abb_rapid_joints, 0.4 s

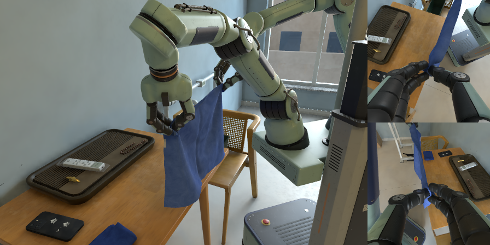R joints -71 38 5 90 22 49 12, 116 437 1098, -35 62 -70, 87 50 0, 0, tips 0 -9 178, 15 8 179, -15 8 179. L joints 122 24 -17 49 -40 165 -134, -162 717 1095, 44 -16 -88, -34 -94 0, 0, tips 0 9 177, 15 -11 178, -15 -9 178. Torso joints 399. Camera -782 872 1384, 87 -26 -41, -30 -95 -4
T_ROB_R: MoveAbsJ [-71.3,38.3,4.7,90.2,21.7,49.3,11.7], vmax, fine, tool0;
T_ROB_R: g_MoveTo 0.0;
T_ROB_R: Set_thumb [0.0,-8.8,177.8];
T_ROB_R: Set_index [15.2,8.3,179.1];
T_ROB_R: Set_middle [-15.2,7.7,178.9];
T_ROB_L: MoveAbsJ [122.3,23.9,-17.0,48.6,-40.2,165.1,-134.3], vmax, fine, tool0;
T_ROB_L: g_MoveTo 0.0;
T_ROB_L: Set_thumb [0.0,9.4,177.2];
T_ROB_L: Set_index [15.2,-10.5,178.4];
T_ROB_L: Set_middle [-15.2,-9.3,178.4];
Set_torso [399.1];

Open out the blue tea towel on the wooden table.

T_ROB_R: MoveAbsJ [-71.4,38.3,4.8,90.1,21.3,49.9,11.6], vmax, fine, tool0;
T_ROB_R: Set_thumb [0.0,4.4,172.0];
T_ROB_R: Set_index [15.2,-3.0,174.4];
T_ROB_R: Set_middle [-15.2,-2.8,174.3];
T_ROB_L: MoveAbsJ [125.3,24.0,-12.5,47.9,-41.7,164.9,-133.3], vmax, fine, tool0;
T_ROB_L: Set_thumb [0.0,-0.4,173.2];
T_ROB_L: Set_index [15.2,-3.8,175.5];
T_ROB_L: Set_middle [-15.2,-1.3,175.1];
